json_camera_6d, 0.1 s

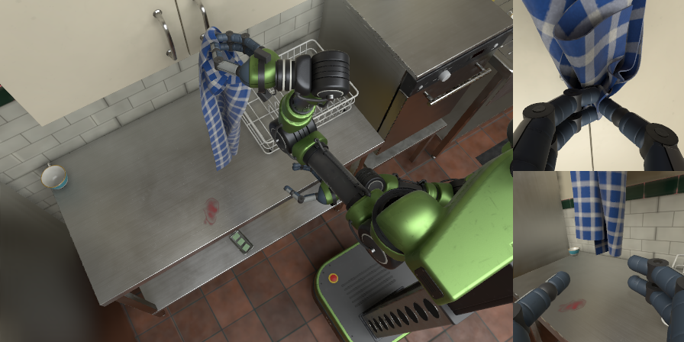R 114 22 1296, -93 -33 17, 37 -86 36, 59, tips 0 -39 145, 12 38 147, -12 38 147. L -75 -256 852, -74 -53 41, -67 62 -42, 0, tips 0 8 145, 12 -7 146, -12 -7 147. Camera 2360, -3 -41 -91
{"right": {"position": [0.114, 0.022, 1.296], "rotation": [-0.023, -0.398, -0.917, 0.369, -0.856, 0.362], "gripper": 0.059, "thumb": [0.000, -0.039, 0.145], "index": [0.012, 0.038, 0.147], "middle": [-0.012, 0.038, 0.147]}, "left": {"position": [-0.075, -0.256, 0.852], "rotation": [0.031, 0.582, 0.813, -0.668, 0.617, -0.416], "gripper": 0.000, "thumb": [0.000, 0.008, 0.145], "index": [0.012, -0.007, 0.146], "middle": [-0.012, -0.007, 0.147]}}

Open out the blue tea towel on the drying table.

{"right": {"position": [0.105, 0.020, 1.297], "rotation": [-0.035, -0.264, -0.964, 0.444, -0.868, 0.222], "gripper": 0.051, "thumb": [0.000, -0.036, 0.145], "index": [0.012, 0.035, 0.147], "middle": [-0.012, 0.035, 0.147]}, "left": {"position": [-0.068, -0.260, 0.853], "rotation": [0.030, 0.581, 0.813, -0.668, 0.616, -0.416], "gripper": 0.000, "thumb": [0.000, -0.013, 0.133], "index": [0.012, 0.009, 0.139], "middle": [-0.012, 0.010, 0.138]}}
